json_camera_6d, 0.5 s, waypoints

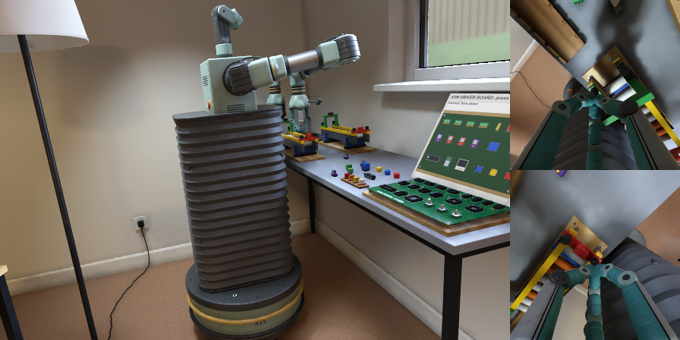R 201 -179 1539, 10 96 24, -88 20 -43, 0, tips 0 -8 147, 6 3 147, -7 3 147. L 117 -248 1840, 9 97 23, 99 -10 5, 0, tips 0 7 147, 7 -4 147, -7 -4 147. Base. Camera 1093, -10 -97 -24
{"right": {"position": [0.201, -0.179, 1.539], "rotation": [0.464, 0.172, -0.869, -0.880, 0.199, -0.431], "gripper": 0.000, "thumb": [0.000, -0.008, 0.147], "index": [0.006, 0.003, 0.147], "middle": [-0.007, 0.003, 0.147]}, "left": {"position": [0.117, -0.248, 1.840], "rotation": [-0.068, -0.229, 0.971, 0.994, -0.100, 0.046], "gripper": 0.000, "thumb": [0.000, 0.007, 0.147], "index": [0.007, -0.004, 0.147], "middle": [-0.007, -0.004, 0.147]}, "base": [0.000, 0.000, 0.000]}

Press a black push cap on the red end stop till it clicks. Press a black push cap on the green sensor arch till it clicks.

{"right": {"position": [0.202, -0.156, 1.545], "rotation": [0.456, 0.167, -0.874, -0.885, 0.191, -0.425], "gripper": 0.000, "thumb": [0.000, -0.005, 0.145], "index": [0.001, 0.001, 0.144], "middle": [-0.003, 0.000, 0.144]}, "left": {"position": [0.118, -0.224, 1.844], "rotation": [-0.059, -0.234, 0.970, 0.994, -0.107, 0.035], "gripper": 0.001, "thumb": [0.000, 0.002, 0.144], "index": [0.002, 0.000, 0.143], "middle": [0.000, 0.000, 0.144]}, "base": [0.000, 0.000, 0.000]}
